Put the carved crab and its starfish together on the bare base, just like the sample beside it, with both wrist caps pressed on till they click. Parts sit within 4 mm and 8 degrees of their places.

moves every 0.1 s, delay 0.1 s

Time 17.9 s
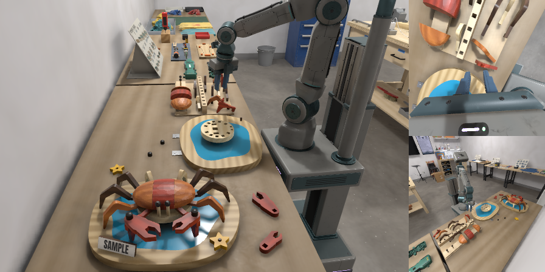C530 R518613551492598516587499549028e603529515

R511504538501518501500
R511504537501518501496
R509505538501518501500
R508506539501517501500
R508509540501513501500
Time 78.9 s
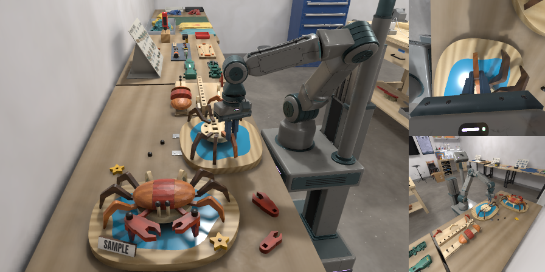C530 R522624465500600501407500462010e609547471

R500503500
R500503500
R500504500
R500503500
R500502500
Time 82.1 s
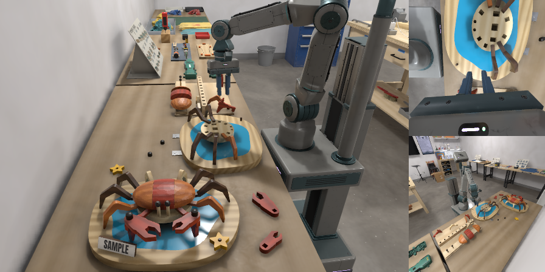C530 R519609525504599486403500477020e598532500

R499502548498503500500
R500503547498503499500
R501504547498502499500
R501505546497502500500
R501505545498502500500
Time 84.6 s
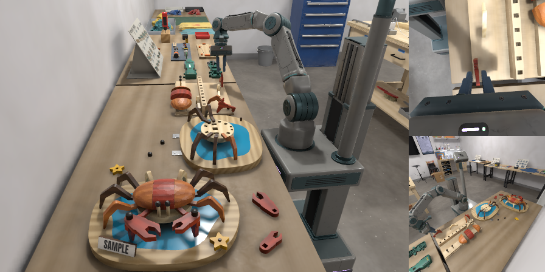C530 R524625640503593463400500492020e580559596

R501511495
hold
hold
hold
hold
R500503498
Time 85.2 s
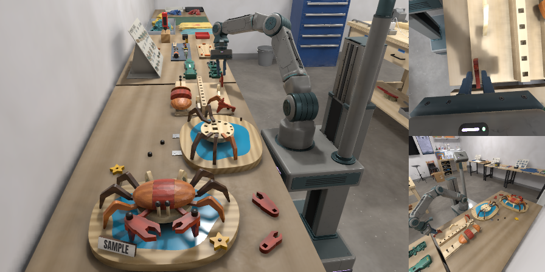C530 R524630640503593463400500492020e580560597

R500508496
R500512494
R500515493
R500513493
R501510495
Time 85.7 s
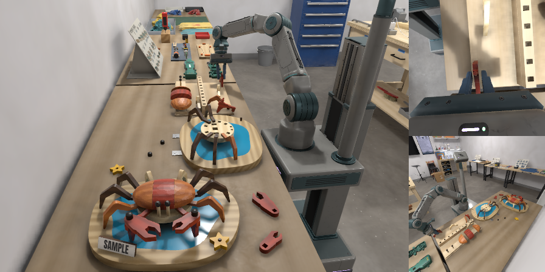C530 R524635637503593463400500492020e581559597

R501505498
hold
R500500500
R500500499501500500480
hold
R500500500
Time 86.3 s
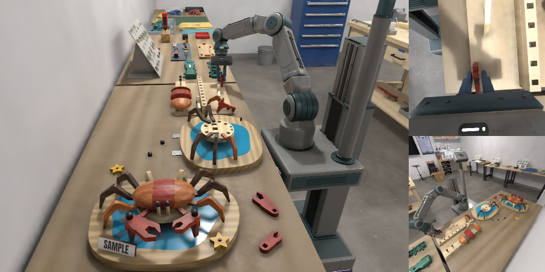C530 R524637636503593463400500492020e581559596

hold
hold
hold
R499493500
R499485500
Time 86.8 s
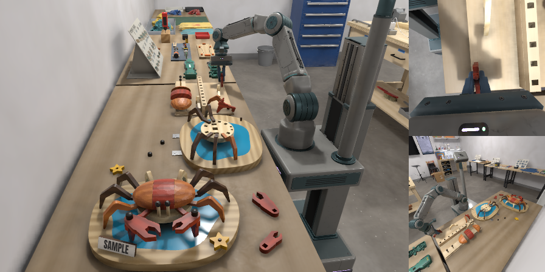C530 R524637636503593464400500492010e581559596

R500476499
R501471499e502496496
R501465500
R500461500499500499500
R500459499
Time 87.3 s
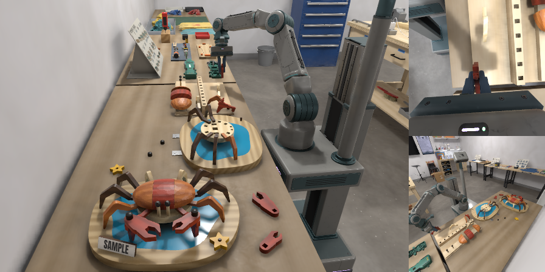C530 R524622636503593464400500492010e582556594

R500462495500499500500
R501469483501497501500
R502478468502495501500
R503489458502493501500
R504495454502492502500
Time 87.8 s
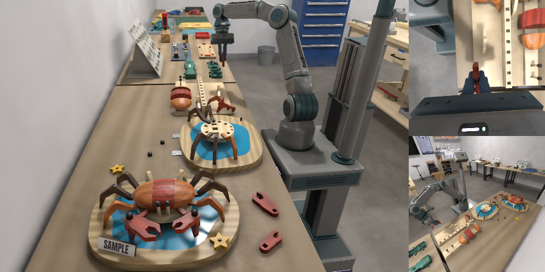C530 R525607627504594465401500487010e583550586

R503499453503492502500
R502499452503493502500
R502499452503493501500
R502499453502492501500
R502500452502492502500
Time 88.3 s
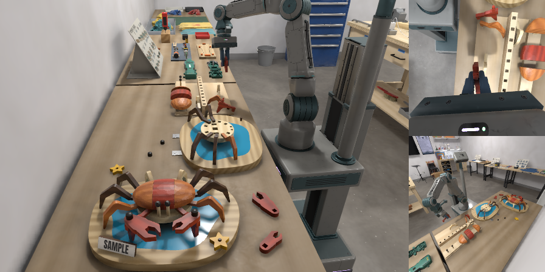C530 R526606603506596471404498473010e588536565

R502500452502492502500
R503499452503492502500
R502499453503492502500
R502500453503493502500
R503500452502493501500
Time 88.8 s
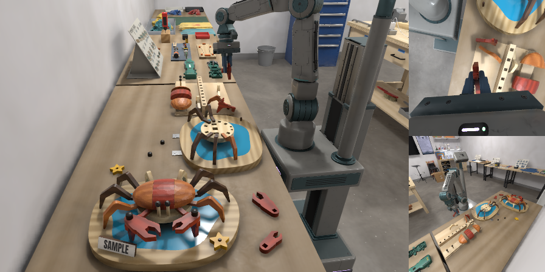C530 R527606578506597477409496460010e590529540

R503499452502492501500e500499445
R502499453502492502500
R502499453503493502500
R503500452503492501500
R503500452502492501500e520507467
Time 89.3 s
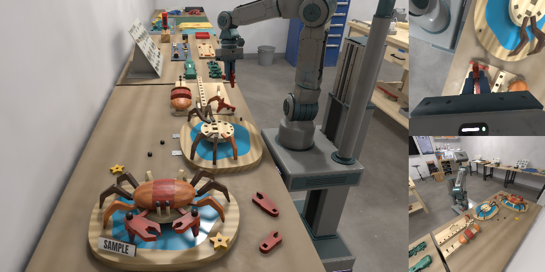C530 R528606553506598483415496448010e591529511

R502500453502492502500e526505477
R503499453502493502500e529505483
R503499451502493502500
R502500452502492502500
R502500453503492501500e517512472
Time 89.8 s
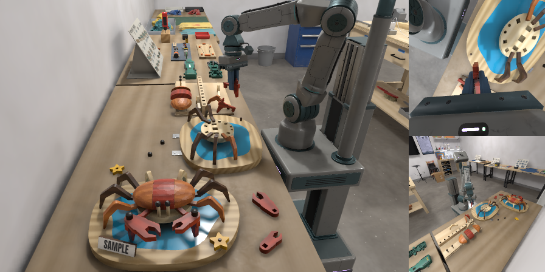C530 R529606528505599489423496436010e603533497

R502500452503493501500
R502500452502493502500e517513477
R502500452502492502500
R502500452502492502500e515514479
R502500451502492501500e513515478
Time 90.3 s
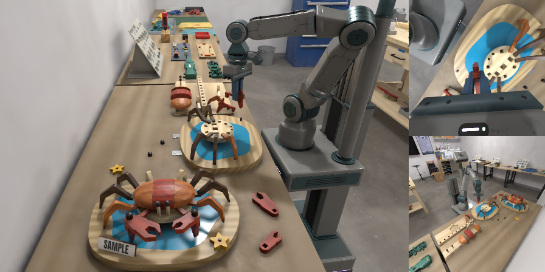C530 R530606503503600495433498426010e613539485

R502501452502492502500
R501504454503492502500e511511488
R502508458503492502500
R501516470e504508489
R501523485
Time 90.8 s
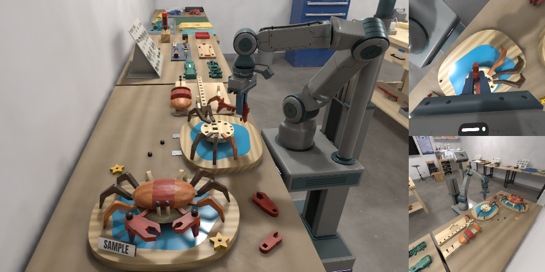C530 R531609479500600501444501417010e619546476

R500527495e498504493
R500528499
R500527501e497503495
R500524501
R499518500
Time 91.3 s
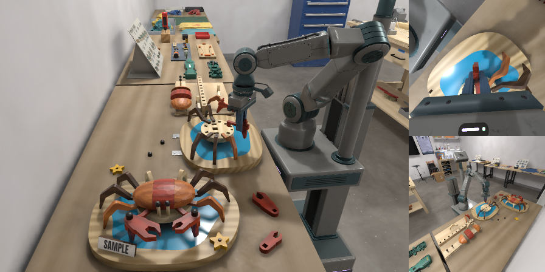C530 R531623477500600500444500417010e618548473

R500513500
hold
R500502500
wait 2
R500500501
R500500502500499500500e499496505
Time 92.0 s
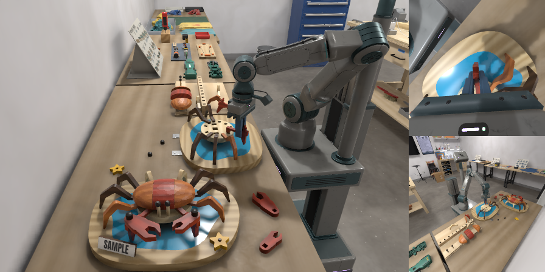C530 R531627477500600500444500417010e617548472

hold
R500500500
hold
hold
hold
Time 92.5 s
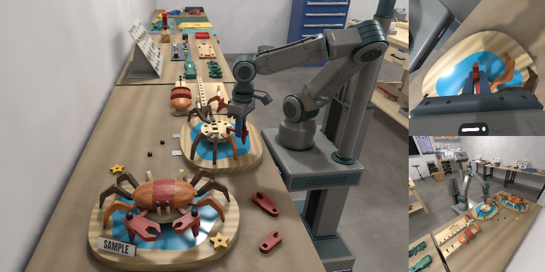C530 R531627477500600500445500417010e617547473

hold
R500501500500501500500
R500502500
R500503500
R500503500
R500503500
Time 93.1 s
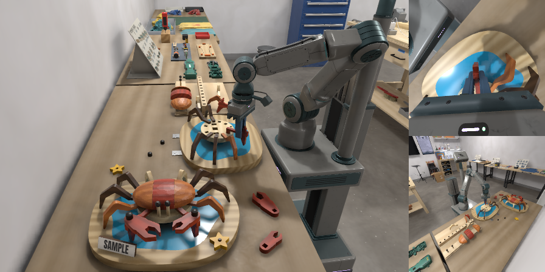C530 R531628477500600500444500417010e616547473

R500503500
R500503500
R500503500
R500503500
R500503500
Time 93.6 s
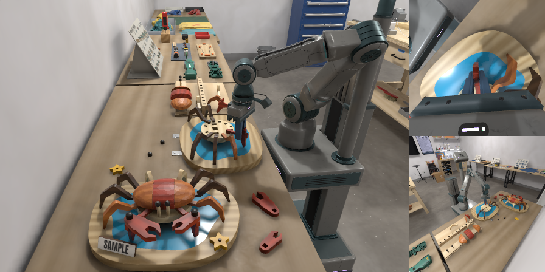C530 R531630477500600500444500417010e616547473

R500503500
hold
hold
hold
R500500501500500500515
R500500501500500500510
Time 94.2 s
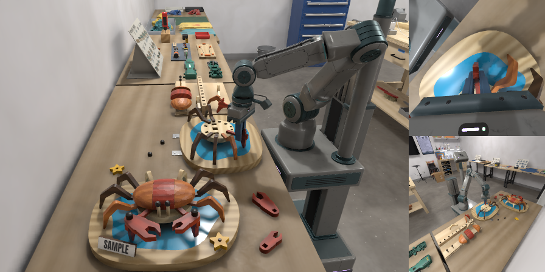C530 R531631477500600500444500417010e616547473

hold
hold
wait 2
R500492500
R500483499
R500472499e507499504
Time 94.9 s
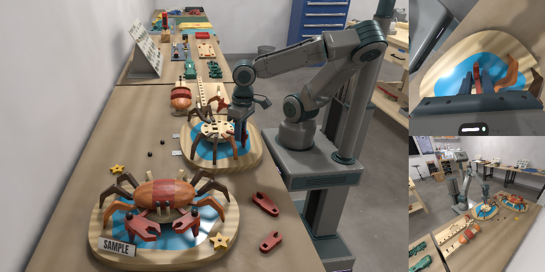C530 R531630477500600500444500417020e616547473

R500464500
R500460503500501500500e506498506
R499462507500503500500
R499475511499509499500e500500500
R499488514498515499500
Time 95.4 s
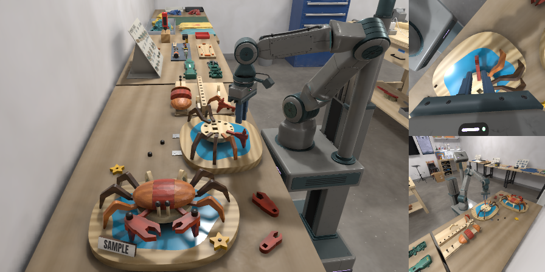C530 R531612478500600500443500418020e619546476

R498497516498518499500
R498499518498518499500e494503493
R498500519498518499500
R498500518498518499500
R499500518498518499500e491502494
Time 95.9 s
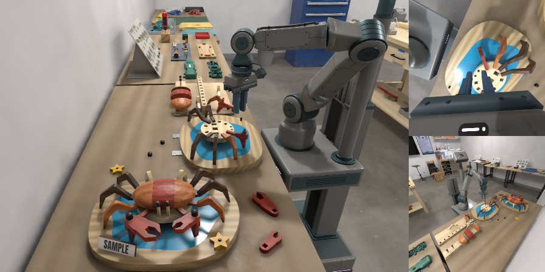C530 R530609486501600496421498439020e617547474

R498500519498518499500
R498500518498518499500e490503493
R498500519498518499500
R497500519498518499500
R497500518498518499500e487501495
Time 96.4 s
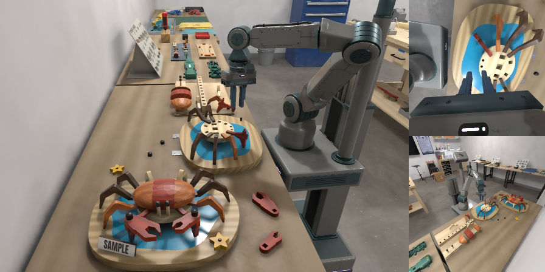C530 R530609496501600492405498468020e612548471

R498500518498518499500
R498501518498518499500
R499501519498518499500e487502496
R499501519498518499500
R500502518498518499500
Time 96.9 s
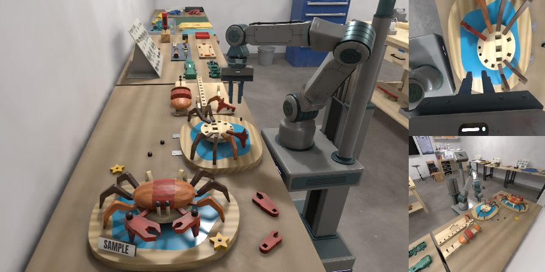C530 R528609506499599488400499500020e606548469

R499503518498518499500e487501497
R499503520498518501500
R498503520498518502500e487502496
R499504522498517503500
R499505522498517502500
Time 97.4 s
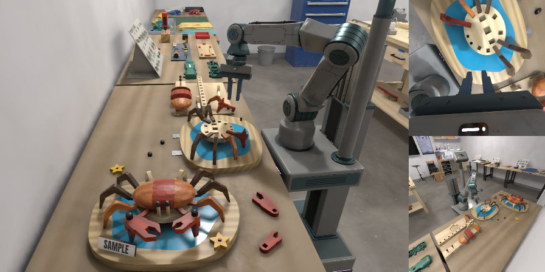C530 R528610514495599485404499529020e599549468

R499505521498518503500e487501499
R500505521497518503500
R500506521498518503500e486502499
R501507522498518502500
R500507521498518502500
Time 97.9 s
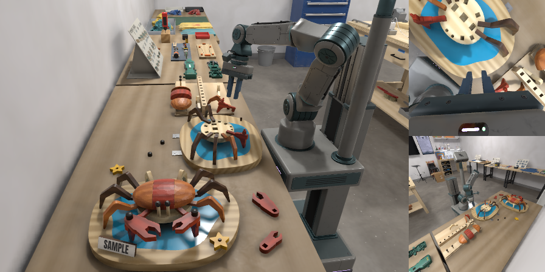C530 R528613527484597484420497561020e593548468

R500507521497517503500e486500502
R500506522497517503500
R500506522498518503500
R500506522498518503500e486499503
R501506522498518503500
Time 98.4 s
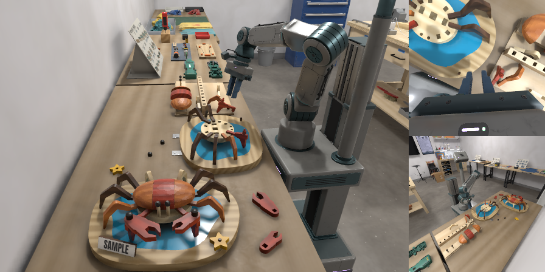C530 R528617538474596486444497583020e586548470

R500506522498518502500
R500506522498518502500e485499506
R500507521498518503500
R499508518498517503500e486500505
R497513515498513502500
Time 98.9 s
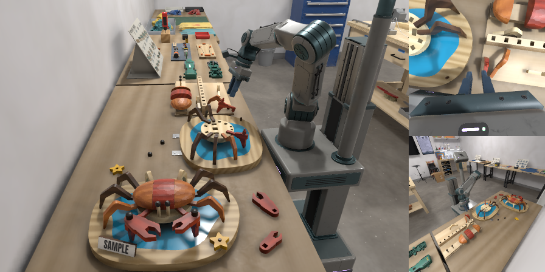C530 R528620549466594492474499596020e578547473

R495519512499509501500
R493520507e492496510
R494517502
R496510499500500500500
hold
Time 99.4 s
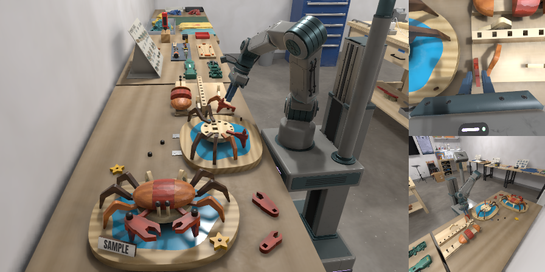C530 R526628554463593495487501599020e574545478

R500500500
hold
R499501500
R498503500
R496507500
R494512500e496499505
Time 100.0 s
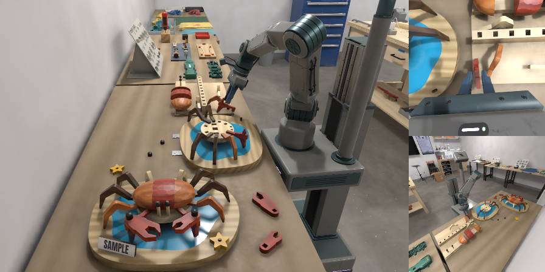C530 R525630554463593495487501599020e573545479

R493515499
R494514499501500501500
R496510499
R498505499
hold
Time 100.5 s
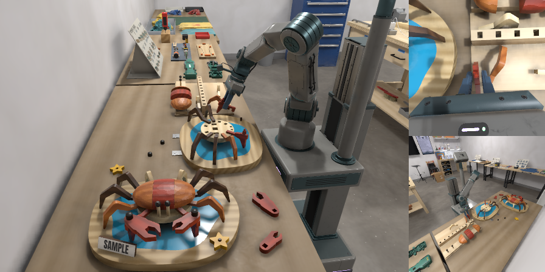C530 R522637553462593495487500599020e572543482

hold
R500500500500500500480
hold
hold
hold
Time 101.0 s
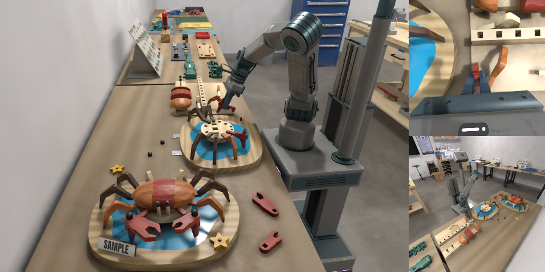C530 R522637553462593496487500599010e572543482

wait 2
R500493500e498502496
R500485501
R500476501
R500470500e504507488
R500463500
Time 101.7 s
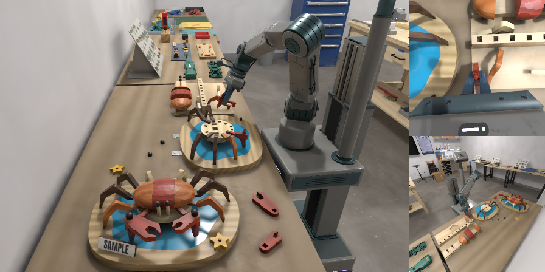C530 R522631554462593496487500599010e573544480

R500461499e504507489
R501463496499501499500
R500469493499504499500e502510486
R500480492498510499500
R501491492497515499500
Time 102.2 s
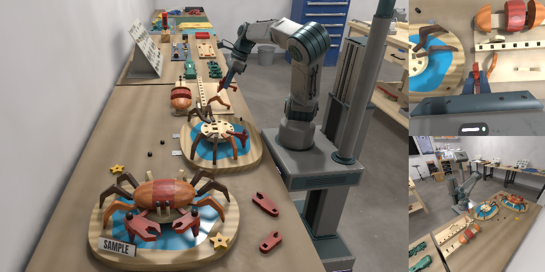C530 R522612552463593497492500600010e575548473

R501497493496518499500e491517482
R501498492496518499500
R500499492497518498500
R501499491497518498500e491521483
R502500490497518498500
